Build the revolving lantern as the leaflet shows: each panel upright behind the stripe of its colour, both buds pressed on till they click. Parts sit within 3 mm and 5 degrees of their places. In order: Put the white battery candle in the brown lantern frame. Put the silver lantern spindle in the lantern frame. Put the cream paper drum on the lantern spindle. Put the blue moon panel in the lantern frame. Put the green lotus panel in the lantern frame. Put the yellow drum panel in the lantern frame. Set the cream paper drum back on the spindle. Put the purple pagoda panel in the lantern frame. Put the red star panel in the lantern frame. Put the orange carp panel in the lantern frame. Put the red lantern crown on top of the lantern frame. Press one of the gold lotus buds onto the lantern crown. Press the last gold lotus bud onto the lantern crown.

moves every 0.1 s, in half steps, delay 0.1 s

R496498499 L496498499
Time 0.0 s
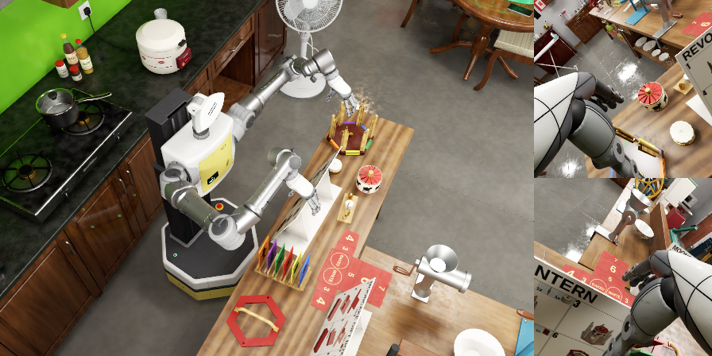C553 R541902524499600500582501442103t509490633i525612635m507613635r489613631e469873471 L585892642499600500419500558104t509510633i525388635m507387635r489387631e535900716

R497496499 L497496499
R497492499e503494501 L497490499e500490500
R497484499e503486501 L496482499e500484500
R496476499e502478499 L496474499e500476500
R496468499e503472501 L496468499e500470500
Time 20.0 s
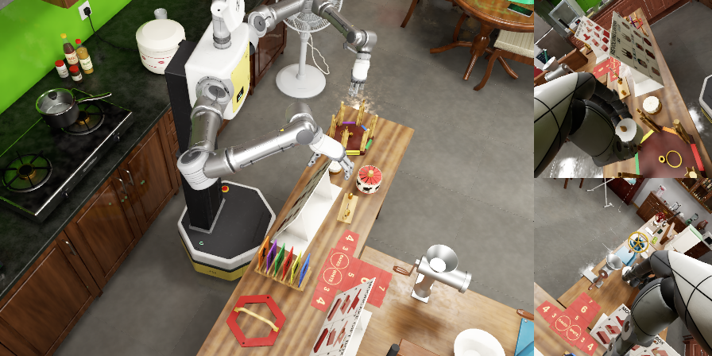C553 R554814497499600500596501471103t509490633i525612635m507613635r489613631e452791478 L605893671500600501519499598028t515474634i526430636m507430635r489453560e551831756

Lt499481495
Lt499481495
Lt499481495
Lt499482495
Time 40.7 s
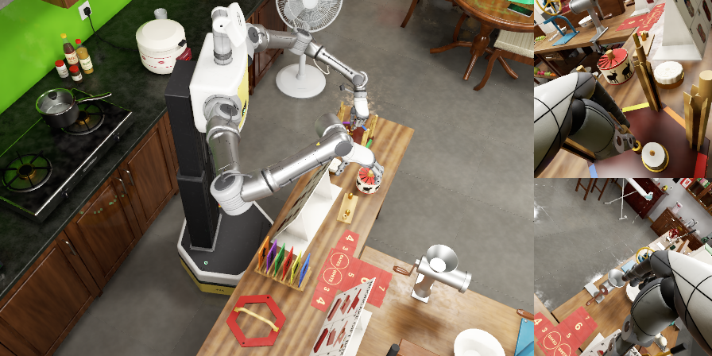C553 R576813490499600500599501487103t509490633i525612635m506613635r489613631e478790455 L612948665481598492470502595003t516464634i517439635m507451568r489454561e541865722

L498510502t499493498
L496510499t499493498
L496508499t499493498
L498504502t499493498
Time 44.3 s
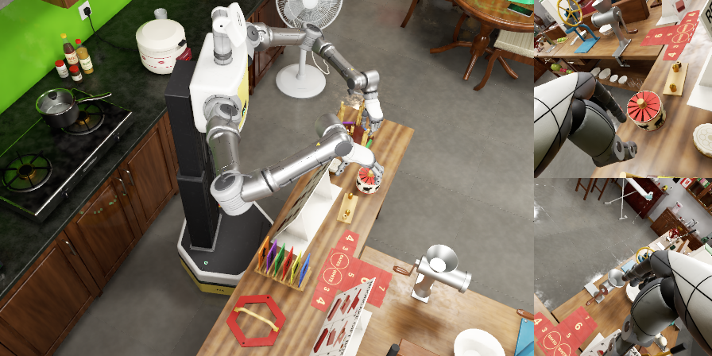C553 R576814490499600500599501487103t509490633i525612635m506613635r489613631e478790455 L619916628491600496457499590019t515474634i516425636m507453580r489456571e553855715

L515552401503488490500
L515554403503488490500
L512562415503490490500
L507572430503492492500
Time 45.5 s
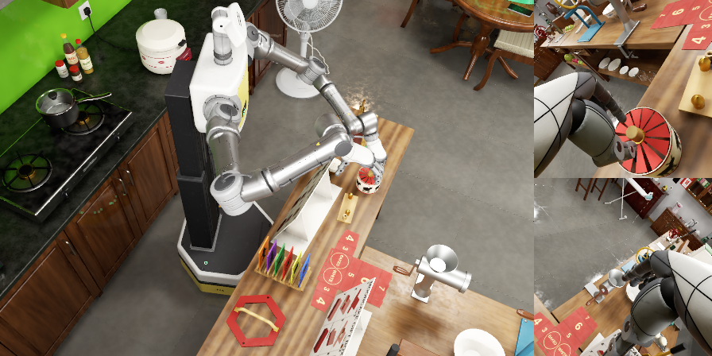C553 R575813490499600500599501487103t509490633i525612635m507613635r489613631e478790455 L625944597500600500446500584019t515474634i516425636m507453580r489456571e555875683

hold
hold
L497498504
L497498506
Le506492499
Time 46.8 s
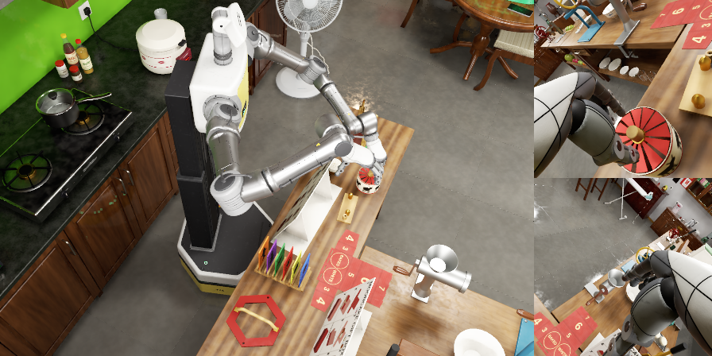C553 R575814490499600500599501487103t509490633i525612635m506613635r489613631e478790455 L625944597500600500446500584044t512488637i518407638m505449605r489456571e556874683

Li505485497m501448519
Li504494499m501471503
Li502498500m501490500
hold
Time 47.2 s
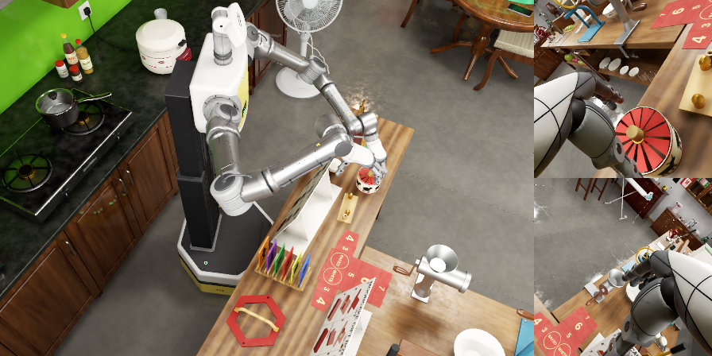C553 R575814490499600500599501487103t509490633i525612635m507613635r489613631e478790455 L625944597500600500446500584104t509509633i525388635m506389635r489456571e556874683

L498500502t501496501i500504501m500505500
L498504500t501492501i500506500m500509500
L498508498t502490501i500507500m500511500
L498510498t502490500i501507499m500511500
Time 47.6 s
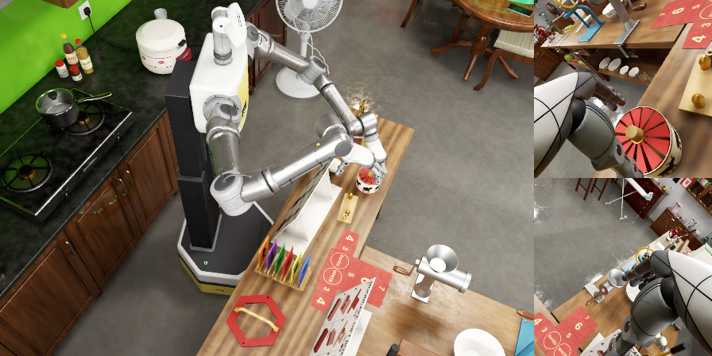C553 R575814490499600500599501487103t509490633i525612635m507613635r489613631e478790455 L625945597500600500446500584092t510503634i525395637m507395635r489456571e555874683

L498510498t501492499i501507499m500511500
L498510500t501492500i500508500m500511500
L500510502t501491500i500509500m500510500
L499512504t502490500i500510500m500510500
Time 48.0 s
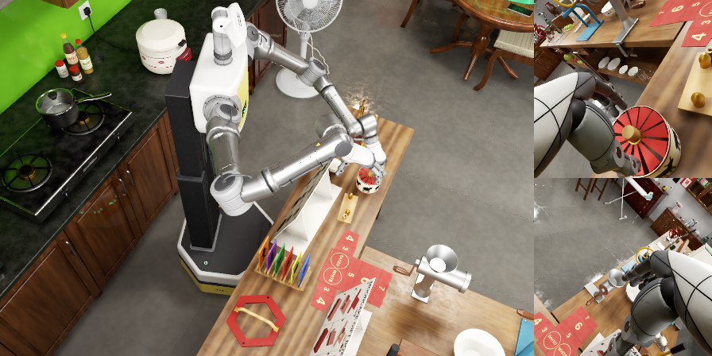C553 R575814490499600500599501487103t509490633i525612635m506613635r489613631e478790455 L626947596500600500446499584069t512492634i526405636m507409635r489456571e555875681

L498512502t502491500i500511500m500510500
L496510501t502491500i500511500m500505500
L498508502t500497500i500505500m500504500
Lt500497500i500504500
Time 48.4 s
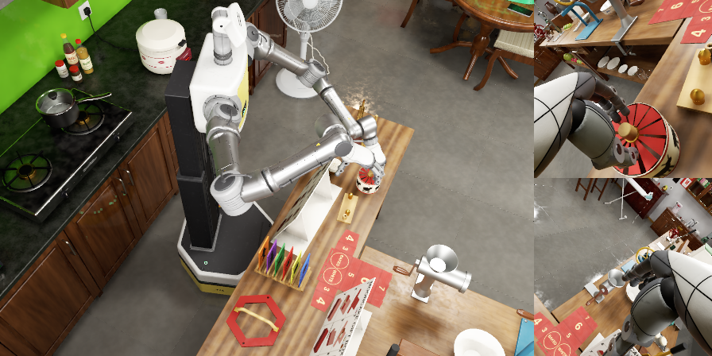C553 R575814490499600500599501487103t509490633i525612635m507613635r489613631e478790455 L626950596500600500446499584045t513480634i526419636m507419635r489456571e555876680

Lt500499500
Lt501488498i499508499m500506498r500500498
Lt500498500i500501500m500501500r500501500
Lt500498500i500502500m500502500r500500501
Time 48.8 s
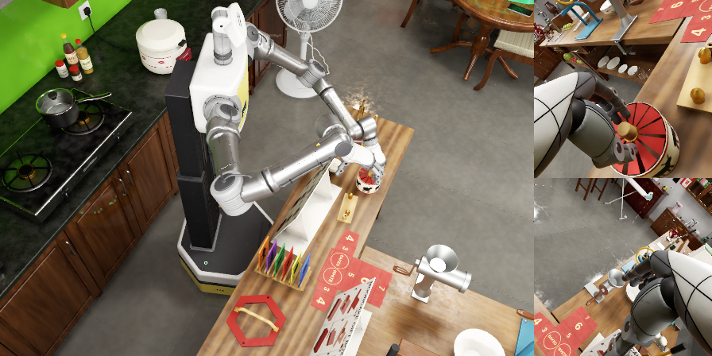C553 R575814490499600500599501487103t509490633i525612635m506613635r489613631e478790455 L626950596500600500446500584033t515474633i525424635m507424634r489456570e555876680

Lt500499501i500503500m500503501r500500501
Li500505500m500504500
Lt501496500i500505500m500505500
Lt501495500i500505500m500505500
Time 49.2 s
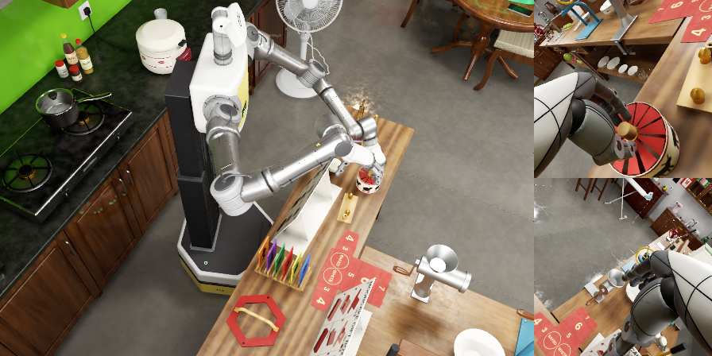C553 R575814490499600500599501487103t509490633i525612635m507613635r489613631e478790455 L626950596500600500446500584029t515473634i525428635m507427635r489457571e555876680

Li500505500m500505500
Lt501496500i500505500m500505500
Lt501496500i500505500m500505500
Lt501496500i500505500m500505500
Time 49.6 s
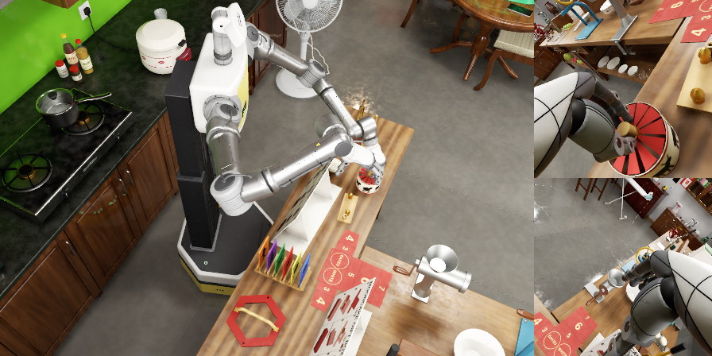C553 R575814490499600500599501487103t509490633i525612635m507613635r489613631e478790455 L626950596500600500446500584018t516468634i525434636m507434635r489457571e555876680

Lt500501500i500501500m500505500
L498488502t500495499i500503499m500501499
L498466502t501489497i499505498m500503498r500500497
L497440506t501487497
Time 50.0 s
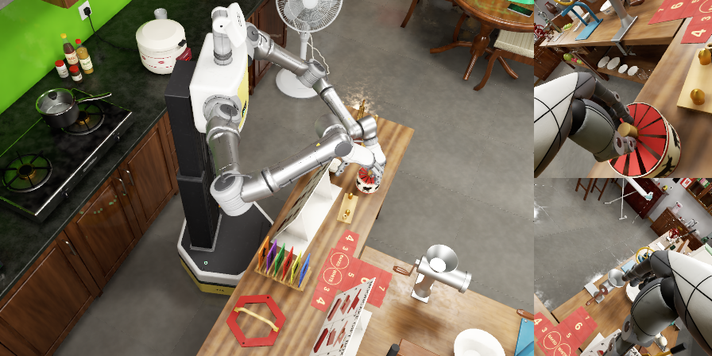C553 R576814490499600500599501487103t509490633i525612635m506613635r489613631e478790455 L626949596500600500446500584016t516468634i526436636m507436635r489457571e555876680

L497418510500498500500t501489497m500504498r500500497
L493406519500496500500t501489497i499506498m500505498r500500497
L491400533500490500500t501488496r500500497
L488400547500486502500t501487496i499507497m499506497r500500497
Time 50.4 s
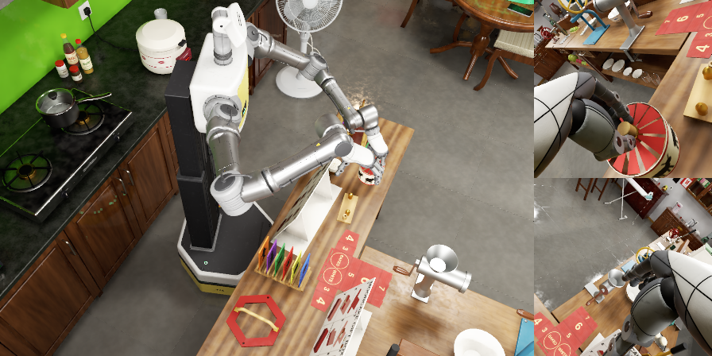C553 R576814490499600500599501487103t509490633i525612635m507613635r489613631e478790455 L625932599501600500444500583014t516466634i526436636m507436635r489457567e556871687

L484404558500482502500t501487496r500499497
L483410564500480502500t501487496r500499497
L485410567500480502500t501487496i498507498r500499497e496462562
L487412567500480502500t501487496e496458558
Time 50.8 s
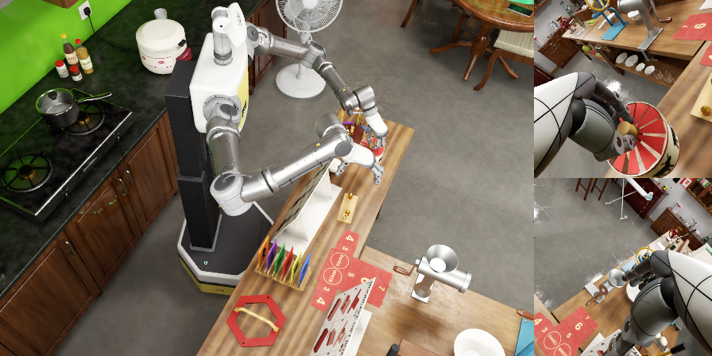C553 R575814490499600500599501487103t509490633i525612635m507613635r489613631e478790455 L622912610501600500434501575013t516465634i526436635m506436635r489456563e555866700

L486416573502478502500t501487496r500499498
L483424580502474502500t501487496
L481440592500470502500t501487496r500498499
L480462604500468500500t501487496
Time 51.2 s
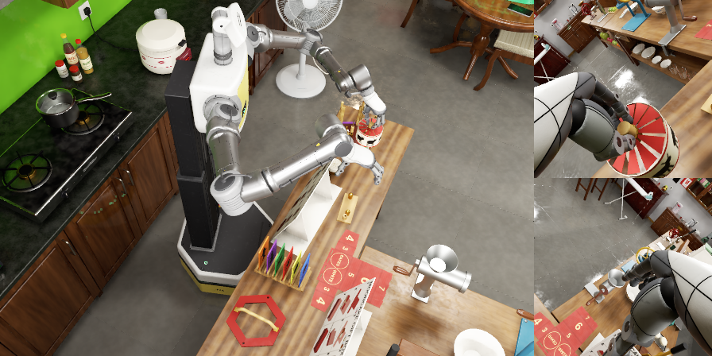C553 R576814490499600500599501487103t509490633i525612635m506613635r489613631e478790455 L620896625500600500422500563013t516465634i525435635m506436635r489454560e552858713

L479482612502466500500t501487496
L479494612502466502500t500487496
L479502610500464502500t500487496
L482516606500466502500t500487496
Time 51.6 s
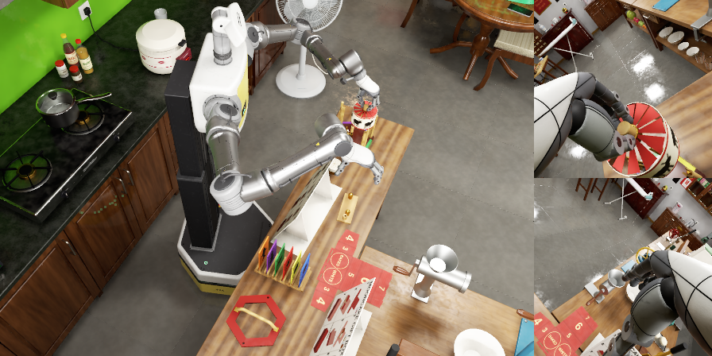C553 R575813491499600500599501487103t509490633i525612635m506613635r489613631e478790455 L615892647500600500409500542013t516465634i525435635m506436635r489453560e542855728

L483538599502470500500t500487496
L486564577502476500500t500487496e450516528
L490588547502484500500t500487496
L493598521t500487496
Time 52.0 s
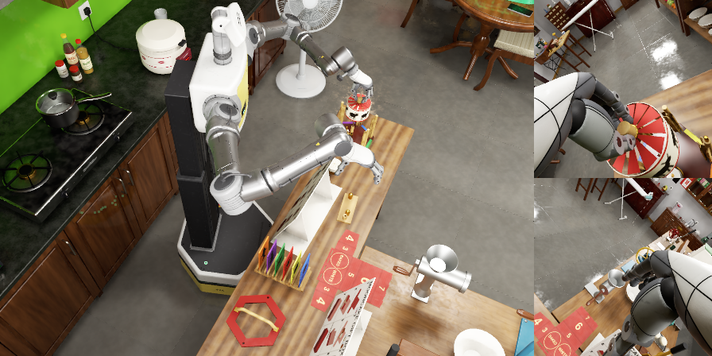C553 R575813491499600500599501487103t509490633i525612635m507613635r489613631e478790455 L612902665500600500403500523013t516465634i525435635m506436635r489453560e529856738

L493596505t500487496
L496584497t500487496
L496568497t500487496
L496546499t500487496
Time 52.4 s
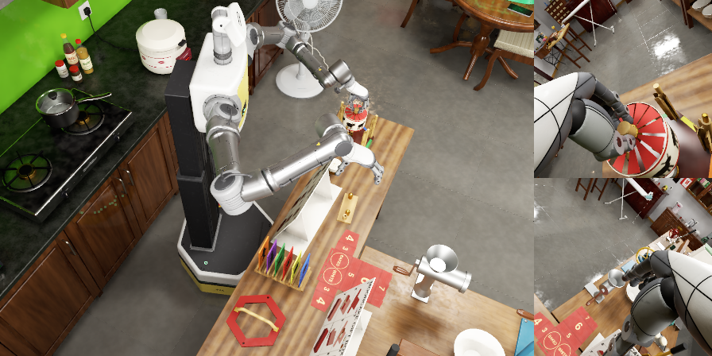C553 R576814490499600500599501487103t509490633i525612635m506613635r489613631e478790455 L612921666499600500402499522013t516465634i525435635m506436635r489453560e524866735

L498520502t500487496
Lt499488496
Lt499488496
L498498500t499488496
Lt499487496
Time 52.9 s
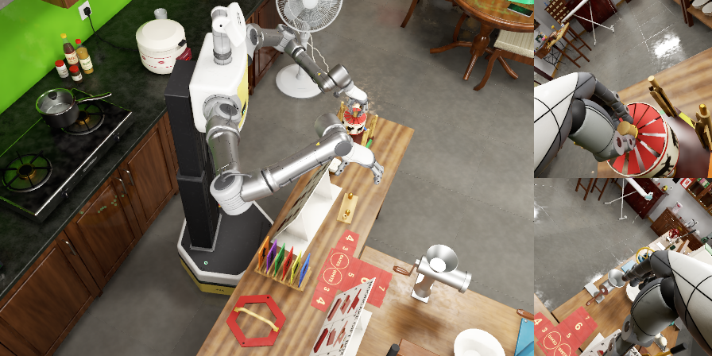C553 R575813491499600500599501487103t509490633i525612635m506613635r489613631e478790455 L612925666500600500402500522013t516465634i525435635m506436635r489453560e523869733

Lt499487496
L498498498t499487496m501505498
Lt499487496
Lt499487496
Lt499487496
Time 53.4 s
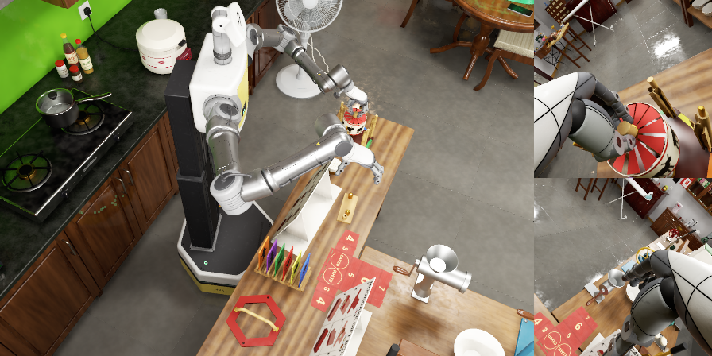C553 R575813490499600500599501487103t509490633i525612635m506613635r489613631e478790455 L612925666500600500402500522014t516465634i526435635m507436635r489453560e523869733

Lt499487496
Lt499487496m499505498
L495502503496500499500t499487496
L495508503494500499500t499487496
L495510505494500497500t499488496
L497508504494500497500t499488496
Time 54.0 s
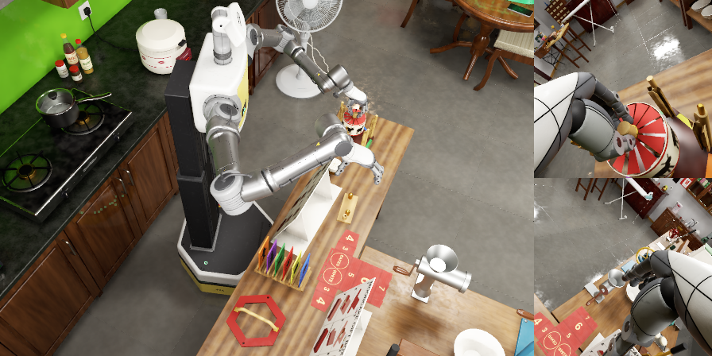C553 R575813490499600500599501487103t509490633i525612635m507613635r489613631e478790455 L612927666500600498402501522014t516465634i526435635m506436635r489453560e522870734

L498510502t499488496
L498510500t499488496
L498510500t499488496
L498510502t499488497
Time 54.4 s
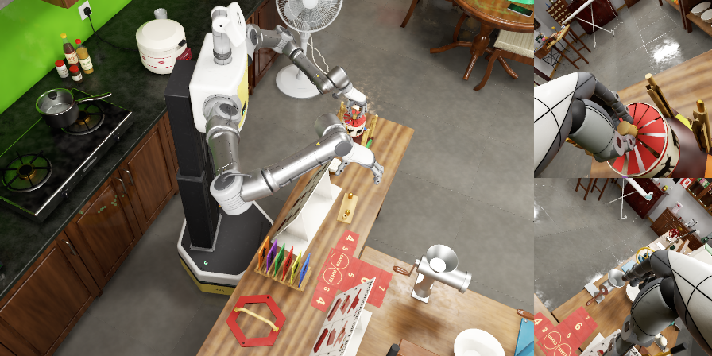C553 R575813491499600500599501487103t509490633i525612635m507613635r489613631e478790455 L612929666501600496402502522014t516465633i526435635m506436635r489453560e520871733

L498512502t498488497
L498510502t498488497
L498510500t498487496
L496510499t498487496
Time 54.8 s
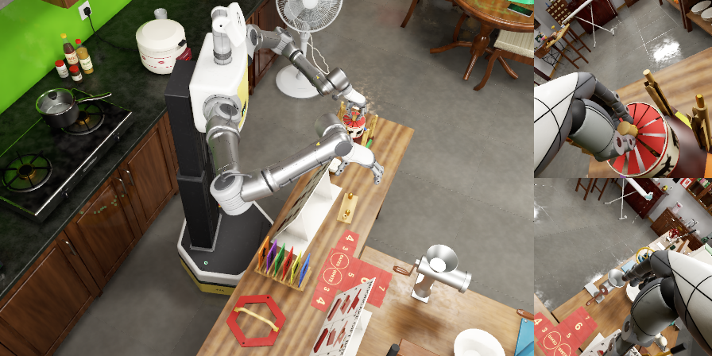C553 R576813490499600500599501487103t509490633i525612635m507613635r489613631e478790455 L612931666501600496402502522014t516466634i525435635m506436635r489453560e520873733

Lt498487496
L498502502t498488496
Lt498488496
Lt498488496
Lt498488496
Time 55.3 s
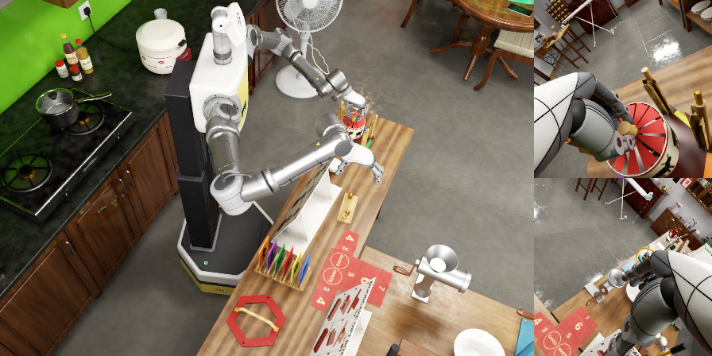C553 R576813490499600500599501487103t509490633i525612635m506613635r489613631e478790455 L611933666501600496402502522014t516465634i525435635m506436635r489453560e519874732

Lt498488496
Lt498488496i499508497
Lt498488496
Lt498488497
Lt498487497i498507498
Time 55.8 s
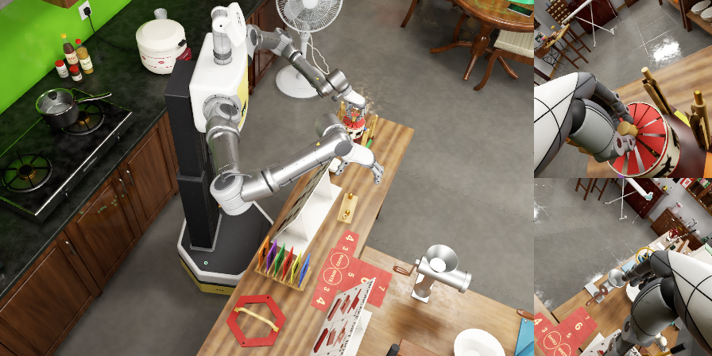C553 R576813490499600500599501487103t509490633i525612635m507613635r489613631e478790455 L611933666501600496402502522013t516466633i526436635m506436635r489453560e519874732

L498498502t498487496
Lt498487496
Lt498487496
L497498504t498488496
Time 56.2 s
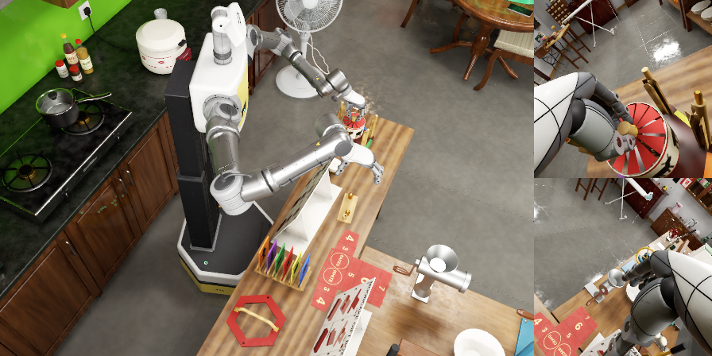C553 R575813490499600500599501487103t509490633i525612635m506613635r489613631e478790455 L611933666501600496402502522013t516465634i525435635m506436635r489453560e519873732

L497498506t497488496i499508497
L497498506t497488496
Lt497488496
Lt497487496
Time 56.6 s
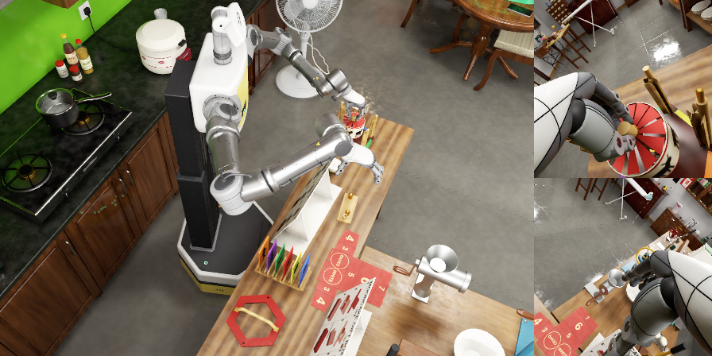C553 R576813490499600500599501487103t509490633i525612635m507613635r489613631e478790455 L611933667501600496402502522013t516466634i526436635m506436635r489453560e519873733

Lt497487496
Lt498492498i499505499m500503499
Lt500498500i500501500m500501500
Lt500501500i500499500m500499500
hold
